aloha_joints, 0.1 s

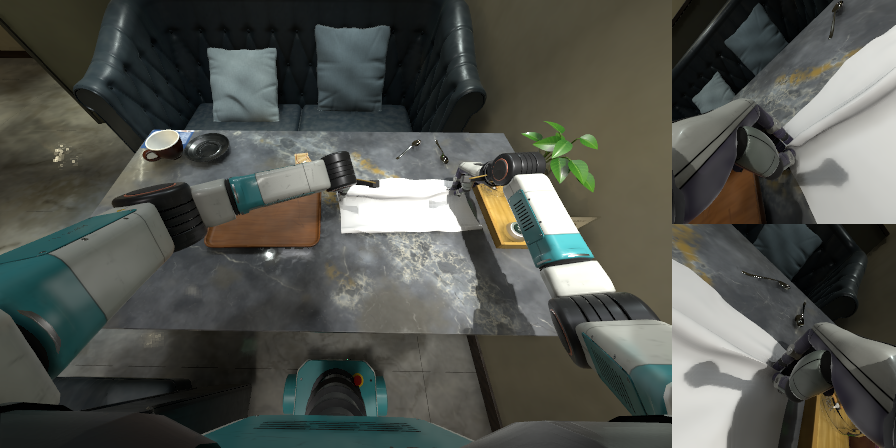R joints 23 34 -10 80 33 -59 4, 585 -373 19, 0 0 -100, 100 -1 0, 0, tips 16 41 121, 24 54 121, 6 53 123, -8 29 70, -17 31 63. L joints 56 18 -80 84 20 -69 73, 569 -13 20, 0 0 -100, -100 1 0, 1, tips 16 -40 121, 23 -57 122, 6 -56 122, -8 -29 70, -17 -31 61. Torso joints 409. Camera 115 1 562, 53 1 -85, 2 -100 0
[0.977, 0.317, -1.405, 1.461, 0.350, -1.208, 1.272, 0.01, 0.016, -0.040, 0.121, 0.023, -0.057, 0.122, 0.006, -0.056, 0.122, -0.008, -0.029, 0.070, -0.017, -0.031, 0.061, 0.401, 0.596, -0.183, 1.396, 0.578, -1.027, 0.071, 0.00, 0.016, 0.041, 0.121, 0.024, 0.054, 0.121, 0.006, 0.053, 0.123, -0.008, 0.029, 0.070, -0.017, 0.031, 0.063, 0.409]

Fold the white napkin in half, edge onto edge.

[0.981, 0.313, -1.402, 1.448, 0.355, -1.199, 1.263, 0.16, 0.015, -0.032, 0.122, 0.024, -0.063, 0.123, 0.006, -0.062, 0.123, -0.009, -0.031, 0.077, -0.017, -0.032, 0.068, 0.412, 0.592, -0.186, 1.381, 0.578, -1.023, 0.065, 0.06, 0.015, 0.036, 0.122, 0.024, 0.058, 0.122, 0.006, 0.059, 0.123, -0.009, 0.030, 0.074, -0.017, 0.032, 0.066, 0.409]
